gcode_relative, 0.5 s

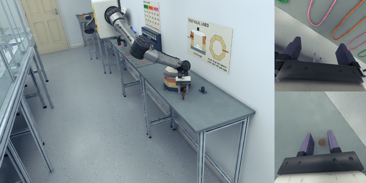R 354 -670 911, -24 -52 -82, -91 42 0, 38. L 170 522 952, 0 0 -100, 50 -87 0, 94. Base. Camera -164 -1836 1636, 16 86 -48, 96 -24 -12

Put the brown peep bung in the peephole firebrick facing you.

T1 G91 G1 X0.1 Y0.3 Z-8.8 A0.0 B0.0 C0.0 S10.3
